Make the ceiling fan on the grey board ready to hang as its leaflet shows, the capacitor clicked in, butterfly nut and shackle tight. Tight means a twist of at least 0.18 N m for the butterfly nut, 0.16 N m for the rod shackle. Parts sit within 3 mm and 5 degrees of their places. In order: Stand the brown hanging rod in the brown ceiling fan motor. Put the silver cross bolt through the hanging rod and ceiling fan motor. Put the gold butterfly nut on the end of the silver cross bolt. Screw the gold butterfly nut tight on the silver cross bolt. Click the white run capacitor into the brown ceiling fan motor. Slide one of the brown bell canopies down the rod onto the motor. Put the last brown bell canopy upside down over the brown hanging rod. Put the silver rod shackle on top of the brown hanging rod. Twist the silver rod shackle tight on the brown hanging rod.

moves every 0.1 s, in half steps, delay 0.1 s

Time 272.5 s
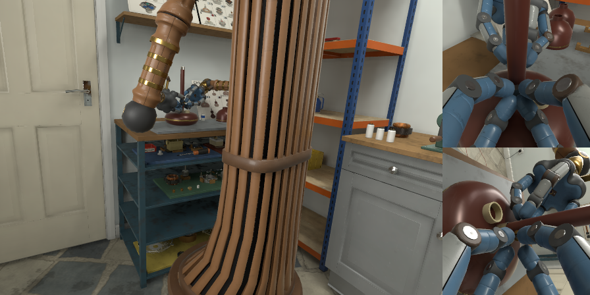C514 R450540648462537415412458521013t500483679i517498679m500517679r483500679e564506651 L442544631539529587573432490004t500518678i517501678m504494671r494504672e435538468

R501500496537464578500i500502500 Lt500479487i468514477m496530471r524494480
R501498497537466578500
R499498498537466578500e489510491
R499498498537464578500 Li469514478m496529472
R499498496537464578500e487506494
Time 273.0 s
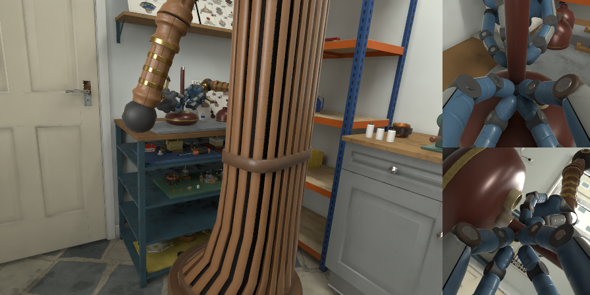C514 R450541648462538416467409474013t500483679i517500679m500517679r483500679e561512646 L442544631539529587573432490004t500518678i517501678m503494671r494505672e435538468

R499498496534466577500
R500500494524478551500
R499502490508492518500m501500500
R497504486
R494506481500500500500
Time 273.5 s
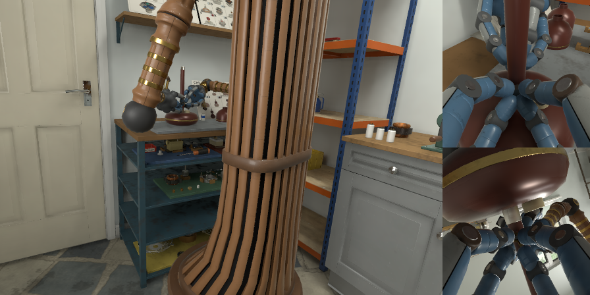C514 R450541648462537416525416452013t500483679i517500679m499516678r483500679e559514643 L442544631539529587573432490004t500518679i518501678m503494671r494505672e435538468

R491508480498500501500m501500501
R493508479494500500500 Li469513478r525495479
R496506480485512473500t500500501m501497500 Lt500477485
R496502482476524441500m501495498 Lt500476485i468512477m496529472r526494478
R496500482466530425500
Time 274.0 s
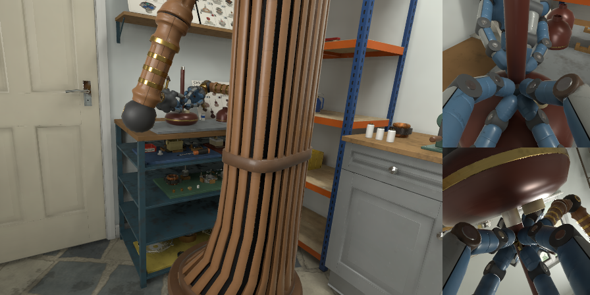C514 R449542647460536415517412455016t500485678i517500679m500521681r483500679e559516642 L442544630540529587573432490004t500519679i518502678m503495670r494505672e434538467

R496502482459532421500t500498502m501493497 Lt501475484i467511476r527494477
R496504482454532419500m501493497e494494508
R495504485451532417500m500493497e495492510
R493504485454532419500m499493496e497492509
R494504489462532418500t500499500m496495497e502488512
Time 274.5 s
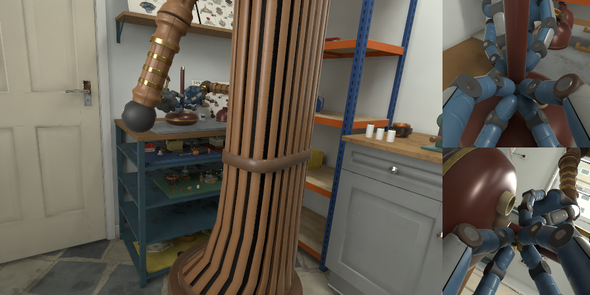C514 R449542645461533414442419495014t500483680i517500679m504517679r483500679e560514644 L442544630540529587573432489004t500519679i518502678m504495671r494505672e435538468

R497504492468530418500t500500499m495497499e508484516
R501504496470532417500i500502500m495498501e510482518 Lt501474483m495529472r527496476
R501502497470534417500t500501499m495497499
R499498496466534417500m496499500r500497500e504478520 Lt501475484
R498498494459534417500i501506501r500496500 Lt501476485r528496476
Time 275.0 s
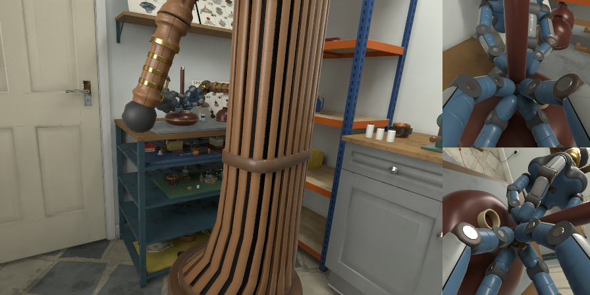C514 R449542645462536415408486536011t500483679i516495678m502514678r483503679e563510648 L442544631540529587573432489004t500519679i518502678m504494671r494505672e435538468

R498500494455534416500i503506501m498500500r500495499e499484515
R500502494453534417500i503506502m499501501r501495500
R498500494459534417500i504506502e503480516 Lt501475484i467511476r528496475
R499498496466534417500i504504502m501502500
R501498497468534416500m502501500r502498499e508466525
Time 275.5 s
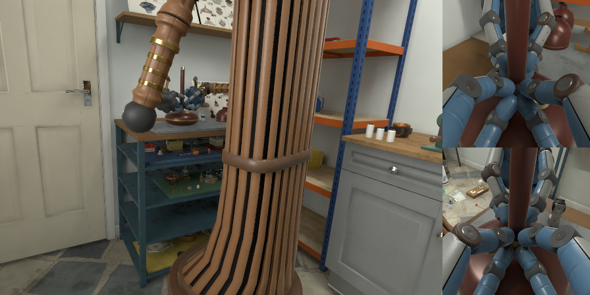C514 R448542644462532413446568549012t500483678i516502679m497515679r482499679e564505652 L442544631540529587573432490004t500519679i518502678m503494671r494505672e435538468

R497498497469534415500i501501501
R495498497468534416500t500500501i499501500m502501501 Lt501474484m495529473
R496500495463536415500t500498502i498500500e500468525
R496500495457536415500t500497502i497500499r502500499 Lt501475484r529496474
R497500492454534419500t500496502i497499498e491476518
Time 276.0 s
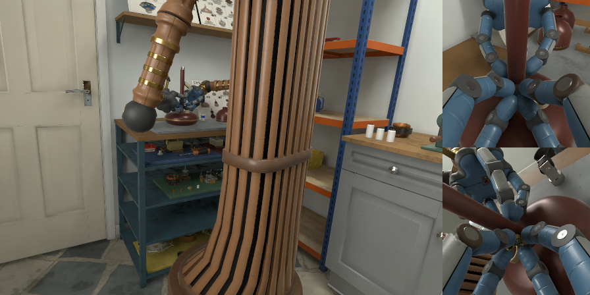C514 R448542645462535415528592526010t500486677i520502681m500517679r483498679e567496659 L442544631539529587573432490004t500519679i517502678m503495671r494505672e435538468

R497500492457534417500i497499498r502500499e494470521 Lt501475484i468511477m495528474r529497475
R497500492462534413500t500494503i496499498e496462525
R500498494466534412500i497500498r502500499e497452528 Lt501474484m495527475
R499498496469534415500t500501500i497501498
R497498497482522445500t500502499i497502498r501495499
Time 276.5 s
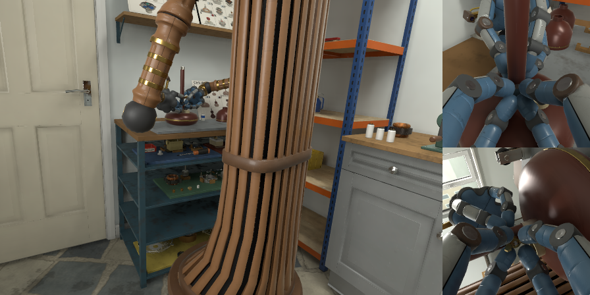C514 R448542645461533414588542477015t500481680i518499679m500517679r484504678e567486665 L442544631539529587573432490004t500519679i517501678m503494671r494505672e435538468

R497498497495508479500i497503499 Lt501475484i468511478m494527475
Rr498493501 Lt501475484i468512477m495528473r525495479
Ri497503499r498493502
Rr497492502
Lt501474483
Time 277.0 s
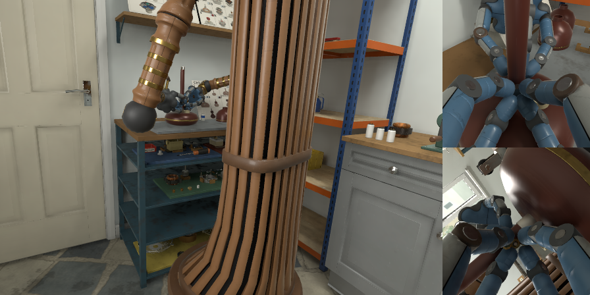C514 R448542645462536415592517465014t500483679i517500679m500517679r486502677e566482667 L442544631539529587573432490004t500519679i517501678m503494671r494505672e435538468

Rr496493503
Rr496492503
Rr495492503
R499498496r494492503
R503494503
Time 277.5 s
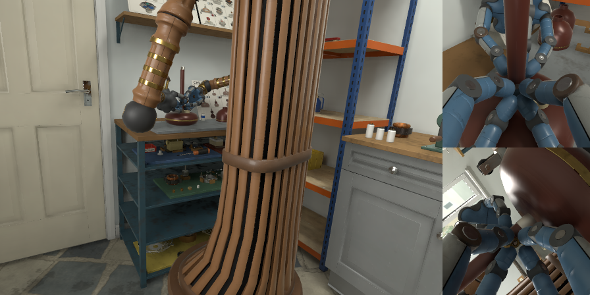C514 R448542645462536415592517465014t500483679i517500679m500517679r486501678e566482667 L442544631539529587573432490004t500519679i517501677m503494671r494505672e435538468

R508490510502500499500t500501499r493492503
R508490512
R508490512503500503500t500502499r500502499 Li468513477m494529473r527493477
R506492506515486533500i501499500r503506498e501510496
R503496501531470568500i502498501e499528485
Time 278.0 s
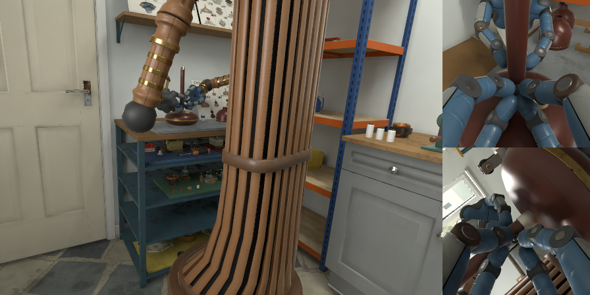C514 R449541648461537416592518466014t500483679i515502678m500517679r480494680e567480668 L442544631539529587573432489004t500519679i517502678m503494671r494505672e435538468

R501498497539462584500
R501498496540462588500r501502500
R500500494539462586500t500499500r501501500e494542477
R501500496539462586500t500499501 Lt501475484i469512478m494528474r527494477
R499498496539462586500e487534481 Lt501474483
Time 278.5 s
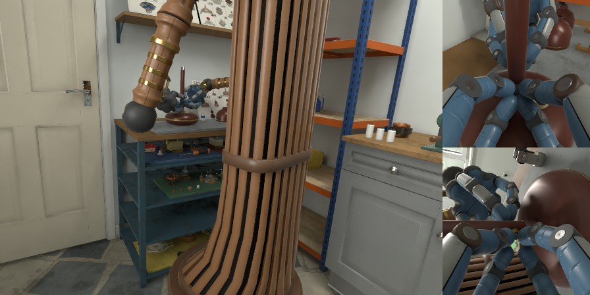C514 R450540648461537416556582511012t500484678i516500679m500517679r483500679e569491662 L442544631539529587573432490004t500519679i517502678m503494671r494505672e435538468

R499498496539462584500
R499498496538462582500
R499500496537464580500e485526482
R499498496538464582500 Lt501474483r528495476
R501496496538462582500e487522485
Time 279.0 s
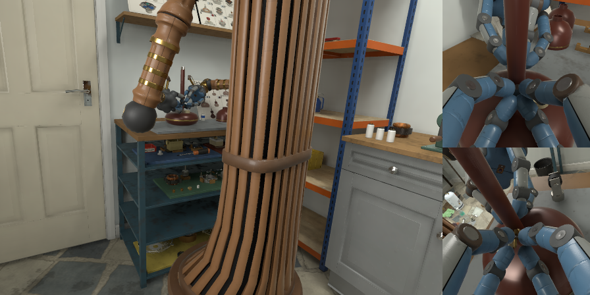C514 R450540648461537416472583549013t500483679i517501679m500517679r483500679e567500656 L442544631540529587573432490004t500518679i517502678m503494671r494505672e435538468

R503498495538462582500
R501498496538462582500e487520485
R499498496538462582500i500499500 Lt501476484i470510480m493526476r527496477
R499498498537464580500 Lt501474483i469510478m493528474r528496475
R501498497535464579500i500501500 Lt501477486i474510483m493524480r524497480
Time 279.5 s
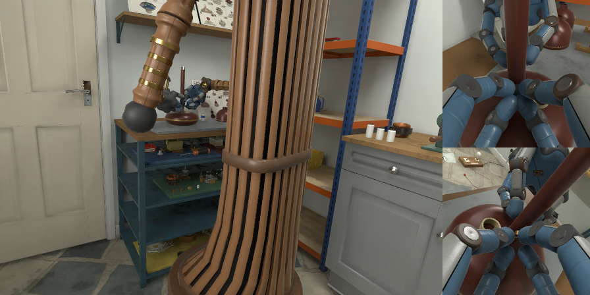C514 R450540648462537415412514546013t500483679i517500679m500517679r483500679e565507651 L442544631540529587573432490004t500518679i517502678m503494671r494505672e435538468

R501498496535464579500i500501500 Lt501481489i479509487m493520483r516495489
R499498496537466578500 Lt501481489
R499498496537466578500e487510492 Lt501480488i477509486m493521482r517495488
R501498496537464578500 Lt501477485i474508482m493525478r521495484
R501500496537464578500m501500499 Lt501476485i473508482
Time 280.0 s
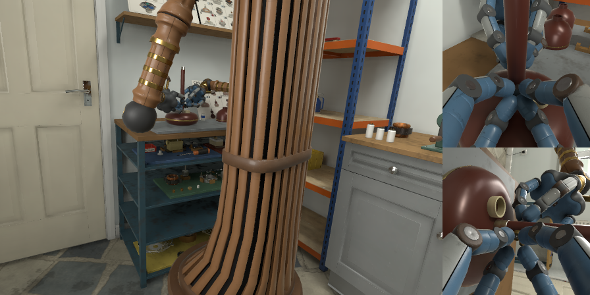C514 R450540648462537416423436507014t500483679i517500679m499517679r483500679e562512646 L442544631540529587573432489005t500518679i517501678m503494671r493505672e435538468

R499500496537466578500e487508494 Lt501477485
R499498498537466578500 Lt501481488i479509487m493520483r516495488
R501498497537464578500
R501498496537464578500e490506495 Lt501481488
R501498496530472566500 Lt501480488m493521483
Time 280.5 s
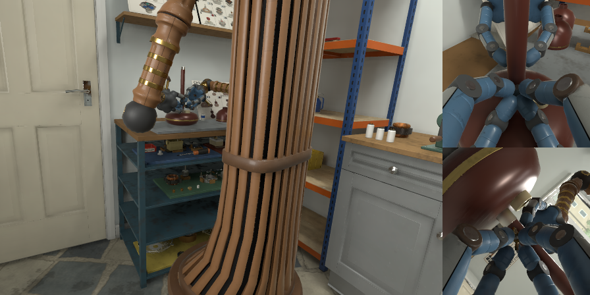C514 R450541648462538415493408462013t500483679i517500679m500517678r483500679e559515643 L442544631540529587573432490005t500518678i517501678m503494671r493505672e435538468

R499500492516486535500 Lt500478487i475508484m497515489
R496500487505496509500
R492502482 Lt500475484i472506481m497518488r518496487
R491506480498500501500 Lt500475483i470507479m497520486r520496485
R494506483494500502500r501502500 Li469507478m497521485r521497484
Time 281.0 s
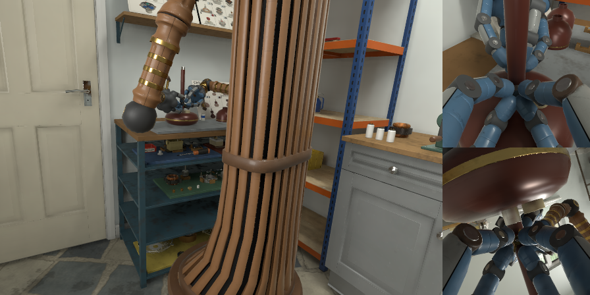C514 R449541647462538416526417451013t500483679i517501679m500517678r483499679e558517641 L442544631540529587573432489004t500517678i517500678m503493672r493503672e435538468

R496504489488506489500m500500501e501490510 Lt500474482i468508477m497523483r522497483
R497502492482518458500i500498500e515474527 Lt500477485i469509479m496522483
R498500494475528430500m498503503e516474528 Lt500476483i468509477m496523481r523497481
R498500494464534419500 Lt500475483i467509476m496525480r524497481
R498500494459536415500r500499500e503488514
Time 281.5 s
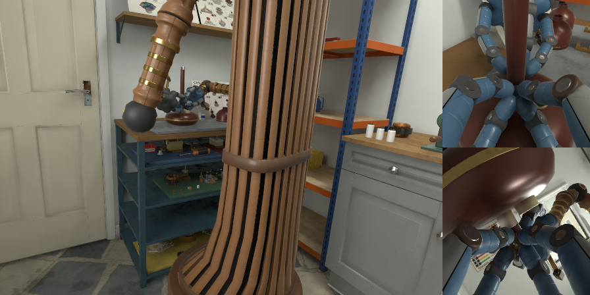C514 R449542645462536415496408462011t500483679i517500679m503515678r483501679e561514644 L442544631539529587573432490004t500516678i517500678m504493672r494503672e435538468

R497502492455534416500i500501500m494504502
R497502492453534417500t500501499m494505503e499488511 Lm496525479r524497480
R497500492459534417500m493505503e503484516 Lt500478486i470509479m496522483r521497484
R498498494465532415500m492506504e506478519 Lt500476483i467509476m496525479r524497480
R498498494469532415500m493507503 Lt500478485i470509479m496522482r521497484
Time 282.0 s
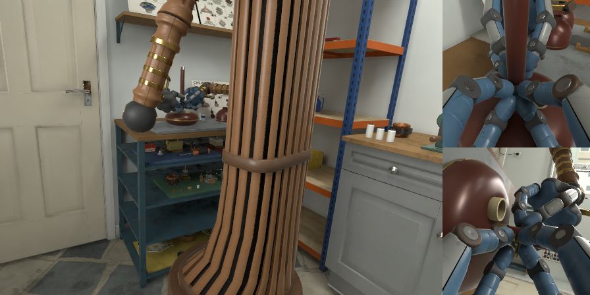C514 R449542645461532414424436510011t500483679i517500679m503514678r483500679e562511647 L442544631540529587573432490004t500516678i517500678m504493672r494503672e435538468

R498498494470532417500m496503501e510474522 Lt500476484i468509478m496524481r523497482
R496498495468534418500m497501500 Li468509477m496524480
R497500497463536415500m498498499e504476520
R496502495457536415500i501506501m499497498 Lt500475483i467509476m496526478r524497480
R494502496453536417500i502508502m499495497e497484516
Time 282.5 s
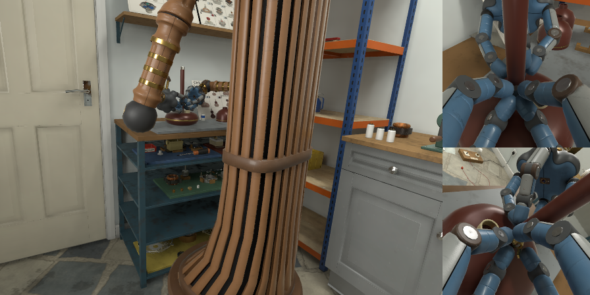C514 R449541644462536414412516545020t500483679i515492677m498523682r483500679e565505652 L442544631540529587573432490004t500516678i517499678m504493672r494503672e435538468

R496502495457534417500i503508502m499494497
R500500494463534415500t500502499i505509503m499494497e507472521 Lt500477485
R500500494467534414500i506509503m499494497
R501498496469534415500m499495497e508458529
R495496497469536413500m499495498 Lt500481488i475510483m496519485r517497487
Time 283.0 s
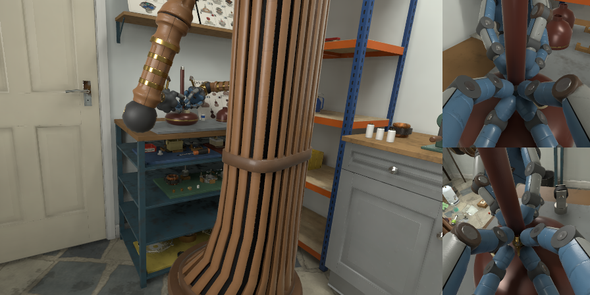C514 R449541644462533414471584545017t500482679i519504680m500519680r483500679e567498657 L442544631540529587573432490004t500516678i517499678m504493672r494503672e435538468

R493498498464536413500i498501500m498495498 Li473511482m496522483r521495483
R496498495459536415500i498496499m499495498e493464523 Lt500477484i469510478m496525479r523497482
R498500494455536416500i498495499 Lt500475483i467509476m497527477r525497480
R498500494455536416500t500497502i498495499e489468518
R497500492459534415500 Lt500476485i468510477r526495478
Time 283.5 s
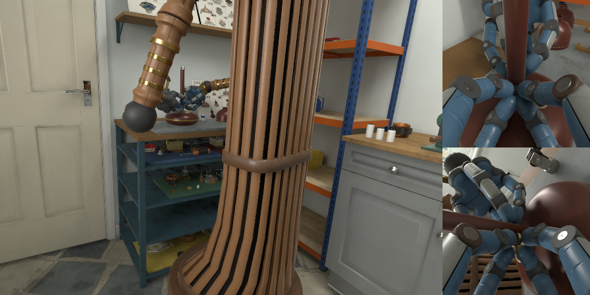C514 R449541645461533414554584508010t500486677i518503679m499516678r483500679e567488664 L442544631540529587573432490004t500516678i517499677m503493672r494503672e435538468

R498500494464534413500t500496503e488450527 Lt500477485
R499500496468534412500
R499498496480526433500m499498499 Lt500476484r524497480
R499498496492512469500t500501499 Lt500477485r526495478
Rm498499500 Lt500476484r524497481
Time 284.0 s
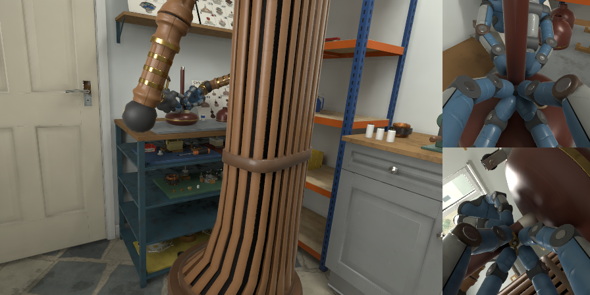C514 R449542645461535415592521467014t500481681i517501679m501515678r483505679e566475670 L442544631539529587573432490004t500516678i517499677m504493672r494503672e435538468

Rt500502498m498500500r500493500
Rt500503498
R499498504502502499500r500492500
R503492514504502499500t500504498m497500500r501491500
R506490517m498500500r501490500
R507492515r500498500 Lt500477485m497527476
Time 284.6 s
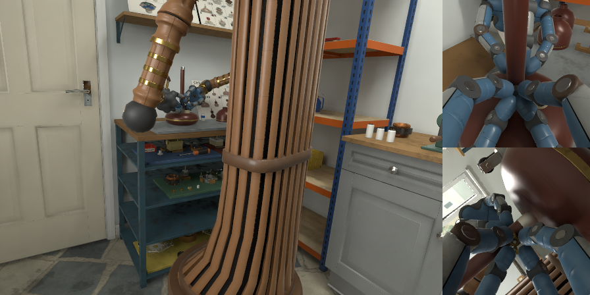C514 R449541646461537415592518466014t500483679i517501679m500516679r483499679e566474671 L442544631540529587573432490004t500516678i517499677m503493672r494504672e435538468

R505494509512490523500t500500501r500503500e497506499
R503496501529472562500t500499501m500499500e503528489
R501498496539462584500m501501500
R501498496541460590500
R501498497540460588500e501546477
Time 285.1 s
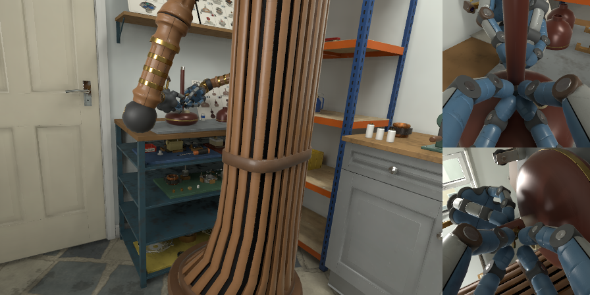C514 R450540649461537416581557488012t500484679i517500679m499516679r484499679e568479669 L442544631539529587573432490004t500516678i517500677m504493672r494504672e435538468

R501498497540462588500
R499498496539462586500e494540477
R501498496539462584500
R501498496539462584500e491534480
R501500496539462584500 Li469511478m496528475
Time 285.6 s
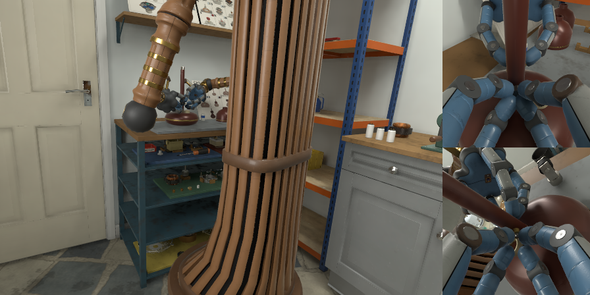C514 R450540648461537416508593537013t500483679i517500679m500517679r484500679e569491662 L442544631539529587573432490004t500516678i517500677m504493672r494504672e435538468

R501498497539462584500
R499498498539462584500e488528483
R499498496538462582500
R499498496537464580500e484524484
R499498498537464580500
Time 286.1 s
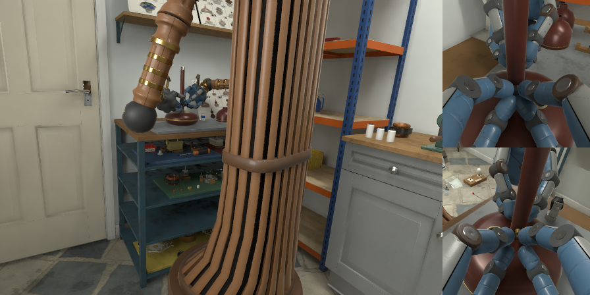C514 R451540648462537415429547553013t500483679i517500679m500517679r484500679e567500656 L442544631539529587573432490004t500517678i517500677m503493672r494504672e435538468

R499498498537464580500e485520486
R499500496537464580500
R499498496537464580500e485518488 Lt500478486
R499498496537464578500
R499498496537464578500e485514488
